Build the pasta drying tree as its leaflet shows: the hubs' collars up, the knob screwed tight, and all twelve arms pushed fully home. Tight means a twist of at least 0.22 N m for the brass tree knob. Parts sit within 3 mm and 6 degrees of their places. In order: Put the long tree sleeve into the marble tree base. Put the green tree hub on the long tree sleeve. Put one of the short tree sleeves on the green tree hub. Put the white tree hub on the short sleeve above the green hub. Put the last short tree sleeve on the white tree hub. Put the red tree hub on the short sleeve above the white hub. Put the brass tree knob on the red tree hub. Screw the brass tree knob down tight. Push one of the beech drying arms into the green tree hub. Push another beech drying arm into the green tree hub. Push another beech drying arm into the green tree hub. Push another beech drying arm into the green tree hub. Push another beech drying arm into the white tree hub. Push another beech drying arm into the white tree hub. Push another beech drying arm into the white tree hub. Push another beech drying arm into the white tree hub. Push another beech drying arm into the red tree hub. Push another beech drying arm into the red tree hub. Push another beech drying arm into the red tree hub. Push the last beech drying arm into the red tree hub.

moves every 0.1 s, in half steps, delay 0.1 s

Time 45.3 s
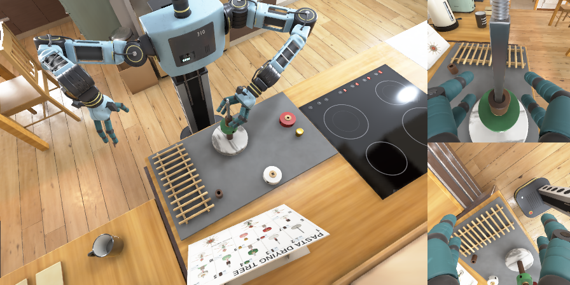C561 R397656358500600501512499599111t519434631i519566631m481566631r481434631e346616413 L498682377427551454446500584068t519542631i519458631m481458631r481542631e579648467

L596486542504494494500
L595488525505490491500
L580488499508486488500
L557494461512478482500
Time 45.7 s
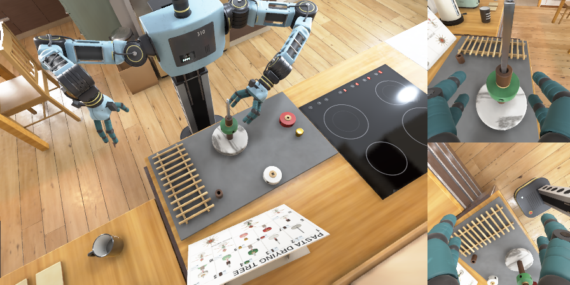C561 R397656358500600501512499599111t519434631i519566631m481566631r481434631e346617413 L511680383430553452444500583092t519555631i519447631m481446631r481553631e581647479

Re502500499 L540500426517470478500e495468441
L537516397517456478500e488468416
L544532379513442479500e480464406
L557550374506432482500e477480410
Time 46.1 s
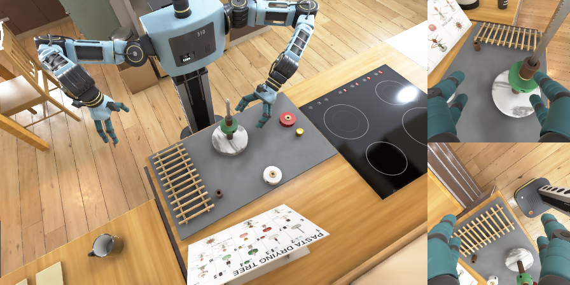C561 R397656358500600501512499599111t519434631i519566631m481566631r481434631e346617413 L520681374444564448432500573094t519555631i519445631m481445631r481555631e581643473

L567562376498426490500e474492418
L570570379488428498500
L567574382481436506500
L558572391474446511500
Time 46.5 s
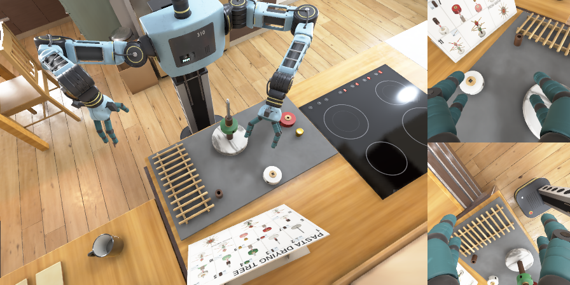C561 R397656358500600501512499599111t519434631i519566631m481566631r481434631e346617413 L531690352471568433410503542094t519555631i519445631m481445631r481555631e577641459

L548568404471458512500
L536560426472468510500
L525552446477478508500
L518548466484484504500
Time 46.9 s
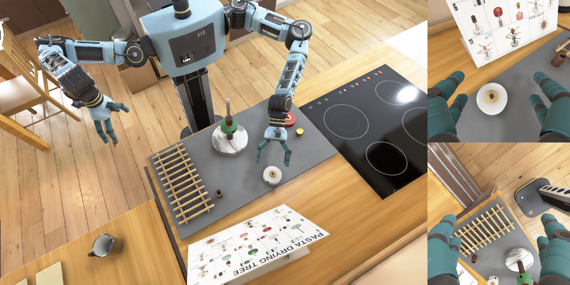C561 R397656358500600501512499599111t519434631i519566631m481566631r481434631e346617413 L540701335486557419402501517094t519555631i519445631m481445631r481555631e572652450

L510544478488490503500
L506532489
hold
hold
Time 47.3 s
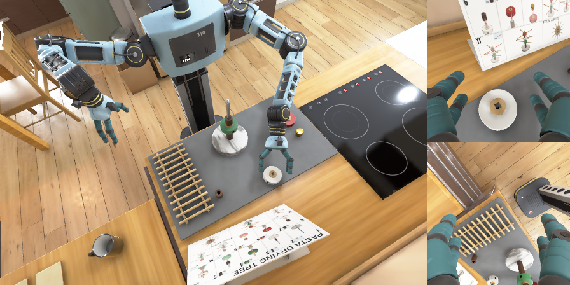C561 R397656358500600501512499599111t519434631i519566631m481566631r481434631e346617413 L542709330491551414401500511094t519555631i519445631m481445631r481555631e568660448

hold
hold
L501516502
L501536502
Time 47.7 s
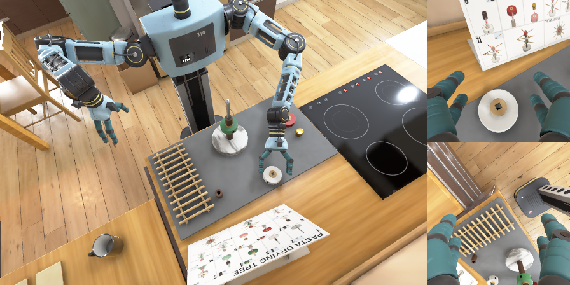C561 R397656358500600501512499599111t519434631i519566631m481566631r481434631e346617413 L542709329491550414401500510094t519555631i519445631m481445631r481555631e567662448

L501554502
L500560504
L500556504
L500546504t500495500i500505500m500506500r500494500
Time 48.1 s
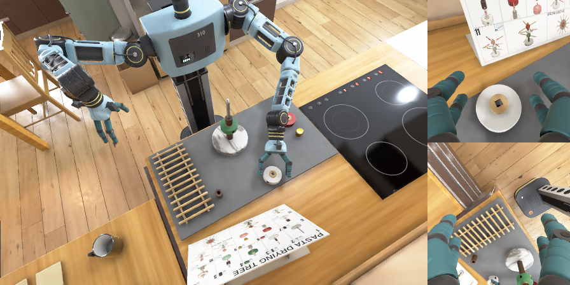C561 R397656358500600501512499599111t519434631i519566631m481566631r481434631e346617413 L542718329491550414401500510094t519555631i519445631m481445631r481555631e565667448

L502528504t500489500i500511500m500512500r500488500
L499516503t500489500i500511500m500512500r500488500
Lt500496500i500501500m500501500r500499500
Lt500493500i500511500m500512500r500488500
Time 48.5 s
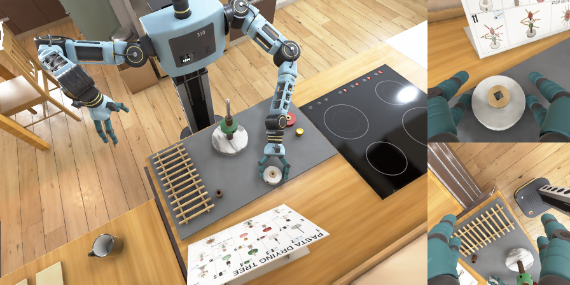C561 R397656358500600501512499599111t519434631i519566631m481566631r481434631e346617413 L542723329491550414401500510075t519545631i519454631m481455631r481545631e563670447

Lt500484499i500525498m500526498r500474498
Lt500474496i500541491m500542491r500459491
L502498504t500478496i500534491r500460491
Lt500510501i500485501m500502500r500498500
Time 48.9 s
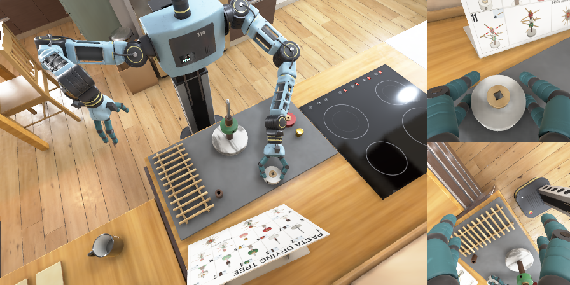C561 R397656358500600501512499599111t519434631i519566631m481566631r481434631e346617413 L542723329491550414401500510041t519531631i519474630m481457631r481543631e563670447

Lm500502500
Lt500518502m500503500
Lr500495500
Lm500505500
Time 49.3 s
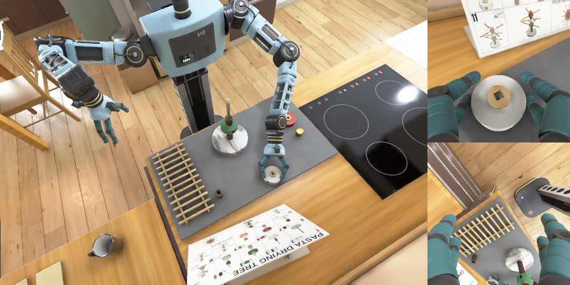C561 R397656358500600501512499599111t519434631i519566631m481566631r481434631e346617413 L542723329491550414401500510062t519540631i519462631m481456631r481544631e563670447

L499488503m500506500r500494500
L497468503m500506499r500493499
L493438503502498499500m500507499
L484406503508496499500r500492499e521440493
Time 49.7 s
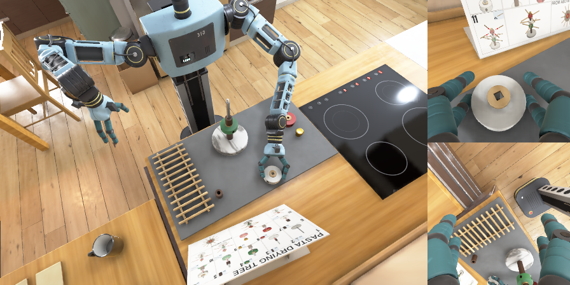C561 R397656358500600501512499599111t519434631i519566631m481566631r481434631e346617413 L542721329491550414401500510066t519541631i519459631m481456631r481544631e564669447

L468382502514494496500m500508500e518418481
L454368504521494493500r500491500
L442366512525500492500m500509500
L435368525523512492500m500510500r500490500
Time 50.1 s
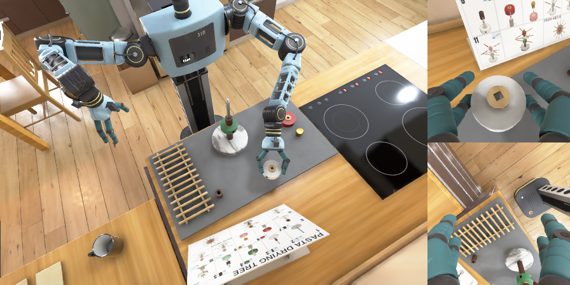C561 R397656358500600501512499599111t519434631i519566631m481566631r481434631e346617413 L538705329495555417400502507066t519541631i519459631m481456630r481544630e567658446

L431372538519526494500
L434374550516538496500m500511500
L435376556512548497500r500489500
L437378561508556499500m500512500
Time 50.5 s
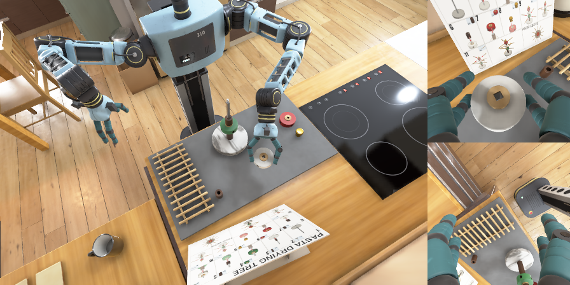C561 R397656358500600501512499599111t519434631i519566631m481566631r481434631e346617413 L528684334489564424402504518066t519541631i519459631m481456631r481544631e568645444

L437380566507562501500r500488500
L436382569505568502500m500512500r500487500
L436386575503572503500m500513500
L436388579500576504500r500486500
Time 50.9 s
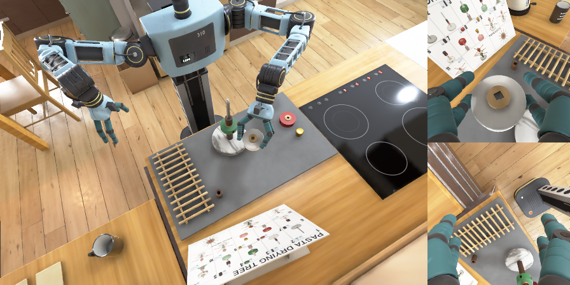C561 R397656358500600501512499599111t519434631i519566631m481566631r481434631e346617413 L517665344467568434412504548066t519541631i519459631m481457631r481544631e570637448

L439396587497582508500m500514500
L442406594495588513500
L449424595493590520500r500485500
L457446592493586525500m500515500
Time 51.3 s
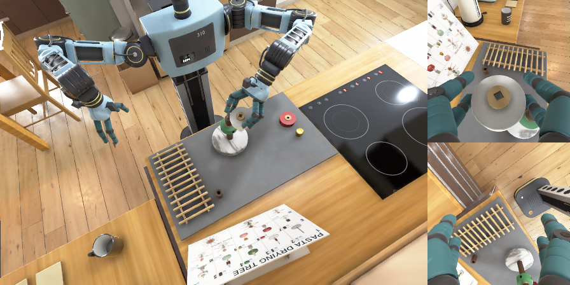C561 R397656358500600501512499599111t519434631i519566631m481566631r481434631e346617413 L506649357441566454440502580066t519541631i519459631m481457631r481544631e571636448

L467468581494578526500r500484500
L477484568495566524500r500484499
L483496557498552520500m500516499r500483499
L486506545498542516500
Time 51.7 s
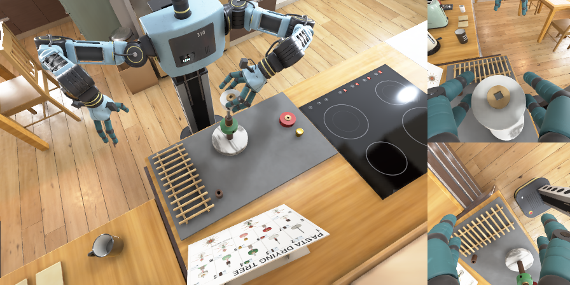C561 R397656358500600501512499599111t519434631i519566631m481566631r481434631e346617413 L499642371419557483480500598066t519541631i519459631m481457631r481543632e570641446

L490510533500530511500m500517499
L495508519501518508500r500482498
L498504512
Lm500518498r500481498
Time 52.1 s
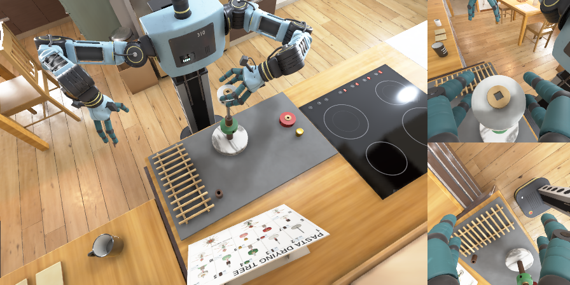C561 R397656358500600501512499599111t519434631i519566631m481566631r481434631e346617413 L497643377413550500500500600066t519541631i519459631m481457631r481543631e568646444

L500500504500502500500
Lm500519498r500481498
hold
Lr500480498
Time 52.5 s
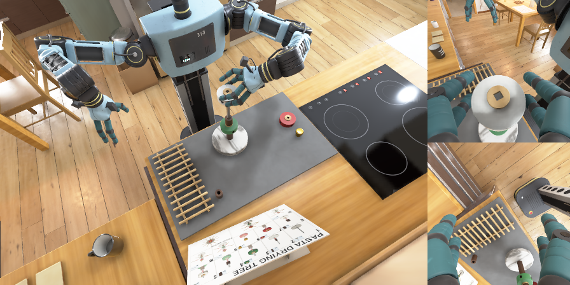C561 R397656358500600501512499599111t519434631i519566631m481566631r481434631e346617413 L497643378413550501501500600066t519541631i519459631m481457631r481543631e568646444

Lm500520498r500480497
L502500506
L504500505r500479497
Lm500521497
hold
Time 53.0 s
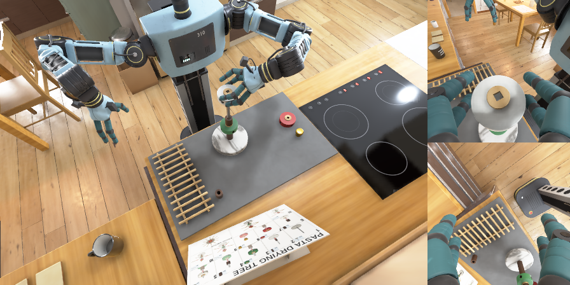C561 R397656358500600501512499599111t519434631i519566631m481566631r481434631e346617413 L497643378413550501501500600066t519541631i519459631m481457631r481543631e568646444

Lr500478497
Lm500522497
hold
Lm500523497r500477497
L498502505499500498500
L493508505498502494500
L493518505m500524497r500476497e500498500
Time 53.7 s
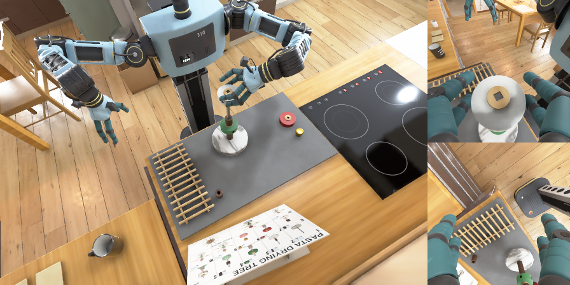C561 R397656358500600501512499599111t519434631i519566631m481566631r481434631e346617413 L497644378414551501501500600066t519541631i519459631m481457631r481543631e568646444

L495528504e501506502
L500536504e506508508
L502542504m500525497r500475497e503518507
L502540504e503518507
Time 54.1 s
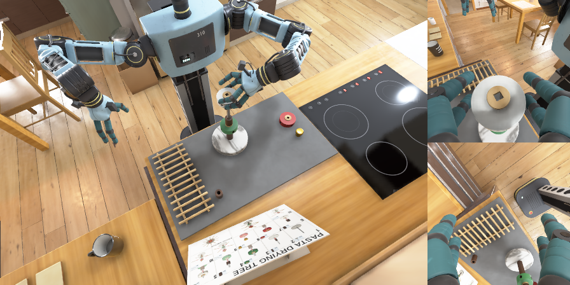C561 R397656358500600501512499599111t519434631i519566631m481566631r481434631e346617413 L496649378415552501502501600066t519541631i519459631m481457631r481543631e568646445

L502538504
L502528504m500526497r500474497
hold
Lm500527497
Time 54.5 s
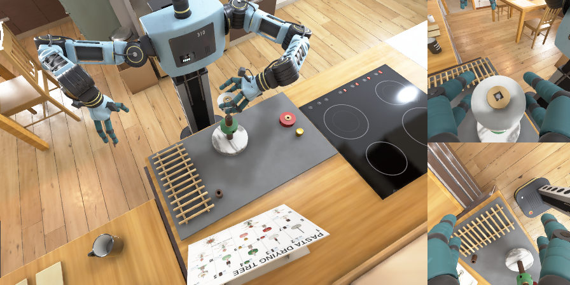C561 R397656358500600501512499599111t519434631i519566631m481566631r481434631e346617413 L497654378414552501502501600066t519541631i519459631m481457631r481543631e569649446

Lr500473497
hold
Lm500528496
L500508504r500472496
L500524504
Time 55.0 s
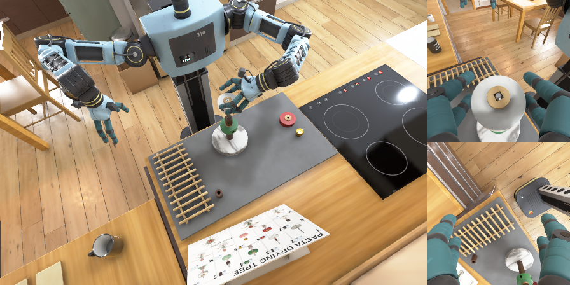C561 R397656358500600501512499599111t519434631i519566631m481566631r481434631e346617413 L497655378415552501502501600066t519541631i519459631m481457631r481543631e569650446

L502546504500498500500
L500564504m500529496r500471496
L500574504500498500500
L502578504
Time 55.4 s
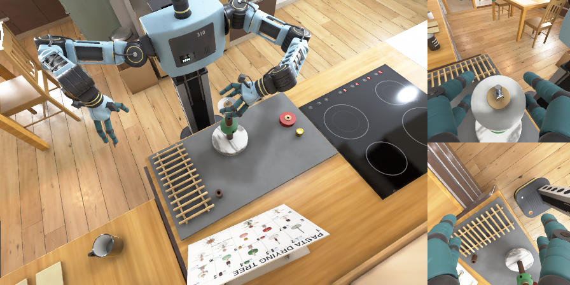C561 R397656358500600501512499599111t519434631i519566631m481566631r481434631e346617413 L497662378415552501501500600066t519541631i519459631m481457631r481543631e569653447

L502572504m500530496
L500560504r500470496
L500542504t500511500i500489500m500520500r500481500
Lt500520501i500478500m500507505r500494505
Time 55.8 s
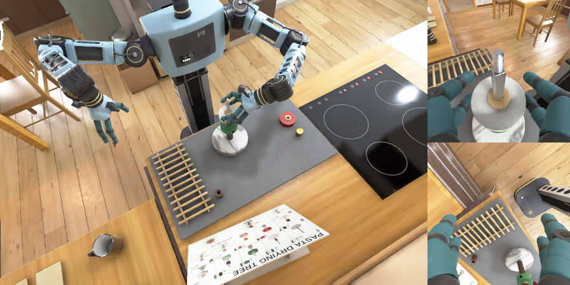C561 R397656358500600501512499599111t519434631i519566631m481566631r481434631e346617413 L497674378414552500501501600066t519541631i519459631m481457631r481543631e569658449

L502506504m500502506r500499506
L499500503t500513499m500498504r500503504
Li500494499m500495502r500506502
Lm500492500r500510499
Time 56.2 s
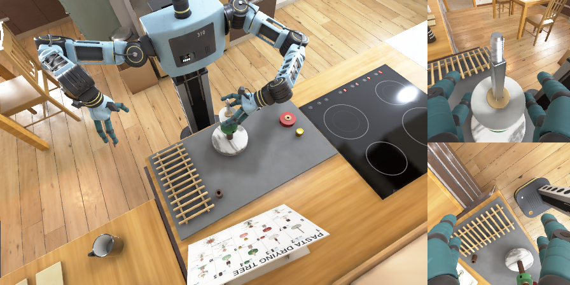C561 R397656358500600501512499599111t519434631i519566631m481566631r481434631e346617413 L497676378415552500501501600107t519562631i519438632m481454636r481545636e569659449

Lt500501500m500488498r500515496
Lm500486496r500514495
Lm500489495r500511496
Lm500492496
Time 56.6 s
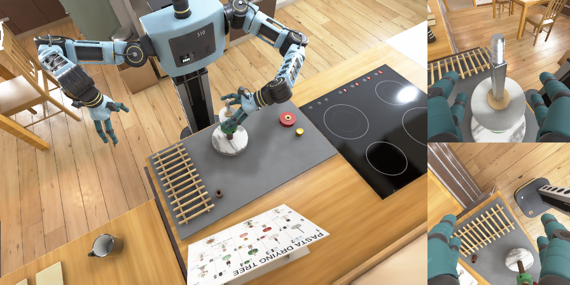C561 R397656358500600501512499599111t519434631i519566631m481566631r481434631e346617413 L496676378415552500501501600110t519563631i519437631m481440633r481560632e569659449

L503498503
R507504495500498496500 L523496503
R513512486500496489500t500504500i500496500m500496500r500504500 L547494504500498500500
R529532466501494476500t500512500i500488500m500488500r500512500 L585494505498496501500e520488526
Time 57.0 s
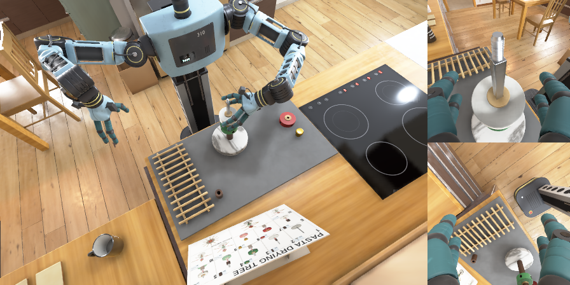C561 R397656357501600501511498599111t519434631i519566631m481566631r481434631e346617413 L498675378415552500501501600110t519563631i519437631m481437631r481563632e569659449

R543556447502492464500 L612494509499494503500e525486539
R555580429503488455500t500511500i500489500m500489500r500511500 L625498519497488503500
R563596419503490451500t500511500i500489500m500490500r500511500 L624502530498482505500t500495500i500505500m500505500r500496499
R566594420506500463500t500511500i500489500m500489500r500511500 L608514545497474508500
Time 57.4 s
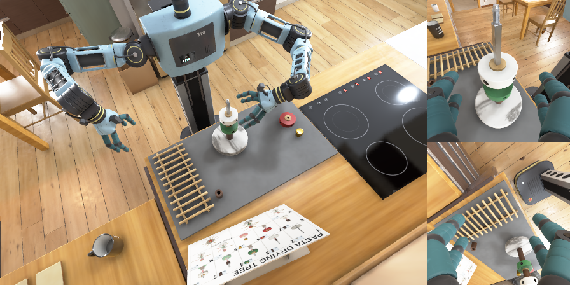C561 R404666348521598504505495600089t519448631i519553631m481553631r481447631e346624407 L515675379414551495496502600110t519563631i519437631m481436631r481563632e573657456

R564582430510512478500t500511500i500489500m500489500r500511500 L594524558496468510500t500495500i500505500m500505500
R554560447515528500500t500511500i500489500m500490500r500511500 L589538562495464519500t500496500i500504500m500505500r500495500
R545538463519540520500t500510500i500489500m500489500r500511500 L593546561496464528500i500505501m500505501r500494501e508536616
R539518479526550535500t500504500i500496500m500496500r500504500e585592414 L598552556494464533500t500488501i500518502m500518502r500481502e485572604
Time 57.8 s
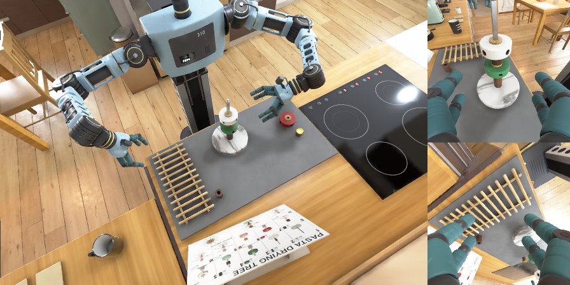C561 R414679336531595510515485598060t519463631i519539632m481540632r481461632e354649390 L533680388412542476475503597096t519556631i519444631m481444631r481557631e579660478

R534502488532556545500t500503500i500496500m500496500r500504500e589542417 L605558553494462533500t500497501i500504501m500505501r500495501e461604593
R533492495539562551500i500498499r500502499e581484424 L609566552495454528500t500490501i500514501m500515501r500485501e447608590
R530486498545568550500t500507499i500490499m500491499r500510499e571438433 L611574551501440513500t500505499i500493498m500493498r500508498e452570607
R528484499549572549500t500501500i500499500m500499500r500501500e566412441 L606578546507426497500i500493498e457534618
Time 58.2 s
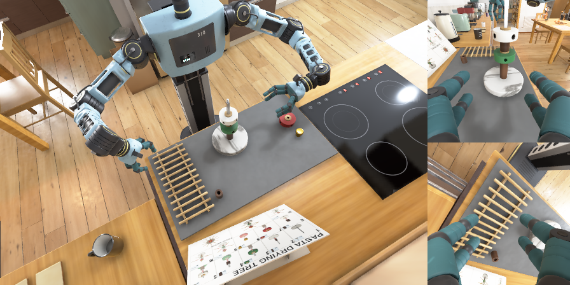C561 R420679335511596524550473582052t519466631i519535631m481536632r481465631e367651377 L550689396416527453451500587078t519548632i519455633m481455633r481545633e573675495

R530486494552580545500i500499500m500498500r500501500e570412451 L592574537516420482500e462508616
R537492489552586541500t500497500i500502500m500501500r500498500e579426456 L577568528524422475500r500505499e471484601
R547502482552590535500e585450460 L557558517525434476500r500502500
R560510477548594527500 L541550511521448482500
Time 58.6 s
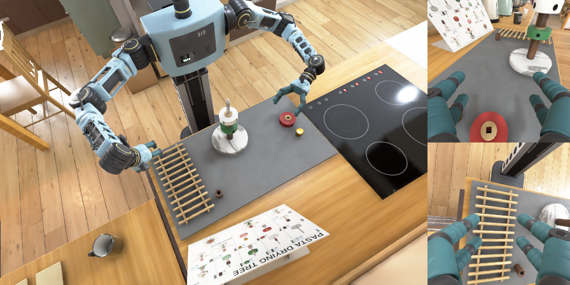C561 R425678334506588546583470547051t519466631i519533631m481534631r481467631e375641371 L564700400442539429422499563093t519555631i519446631m481446631r481555631e568675509

R573518473546596522500 L526546506514464487500
R585526470544598516500 L518542506509476492500
R597534468542600513500 L509528505
R606542464540602507500
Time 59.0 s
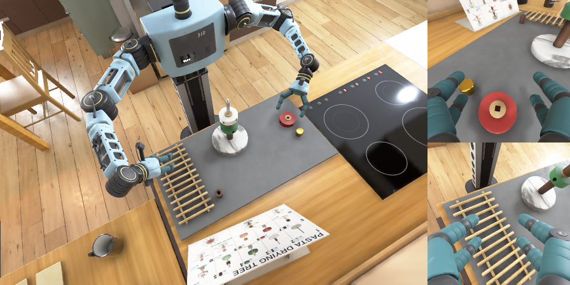C561 R440681329529574561596478482052t519466631i519534631m481534631r481466631e391641365 L569708400461549422411500545093t519555631i519446631m481446631r481555631e567671516

R617550459536602504500 L499506503
R624556454535604500500
R629562452533604497500
R629564450529604492500
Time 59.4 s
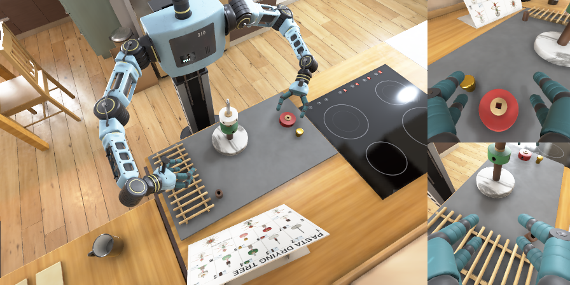C561 R458688323556565552575488435052t519466631i519534631m481534631r481466631e396646364 L569709401462550422410500544093t519555631i519446631m481446631r481555631e567671516

R618562455525594487500 L499498503
R599556462520582485500
R575550472513566486500
R557542480508550488500
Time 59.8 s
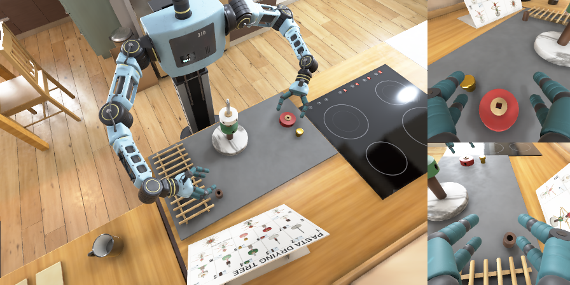C561 R479699314580554524529499404052t519466631i519534631m481534631r481466631e396656366 L569709401462550422410500544093t519555631i519446631m481446631r481555631e567671516

R541540485505538491500
R530536489501528493500
R517528495
hold
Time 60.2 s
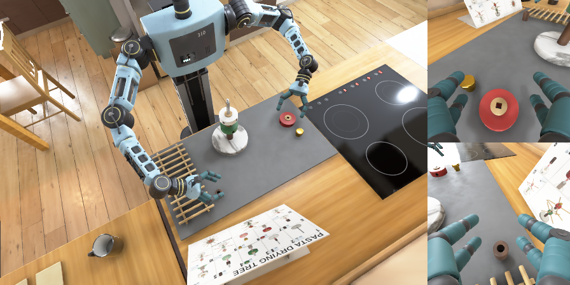C561 R485704311585551512513501401052t519466631i519534631m481534631r481466631e395659366 L569709401462550422410500544093t519555631i519446631m481446631r481555631e567671516

R501506502499504498500
R499500503
hold
hold
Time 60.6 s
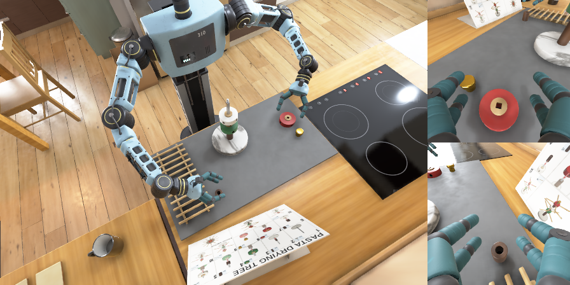C561 R486706311586550509510500401052t519466631i519534631m481534631r481466631e395661367 L569709401462550422410500544093t519555631i519446631m481446631r481555631e567671516

hold
hold
R496498502 L496498502
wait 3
R498516501
R498536501
